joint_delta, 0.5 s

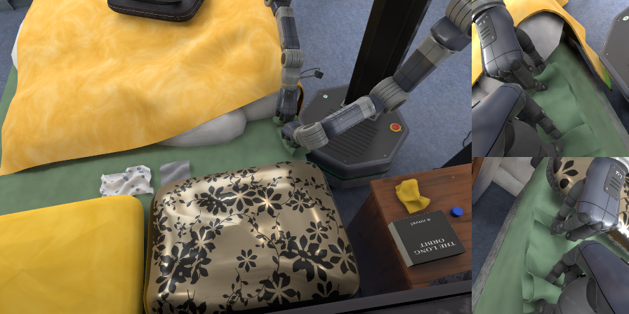R joints -72 -46 33 116 7 -41 18, 319 -167 15, 7 -8 -99, 86 52 2, 11, tips 15 28 124, 16 65 125, 6 44 68, -10 41 60, -21 41 55. L joints -38 31 17 61 29 -94 -104, 397 -91 18, 7 -7 -99, 60 80 -1, 0, tips 14 -31 123, 18 -45 124, 6 -45 63, -10 -43 56, -22 -42 51. Torso joints 349. Camera 955 196 1013, -33 -38 -86, -60 79 -12

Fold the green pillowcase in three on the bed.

R533493485565465457508503t499497500i499503500m500500505r500499505l500498505 L500499500501500500500500t503481494i503519490m500500500r500500500l500500500
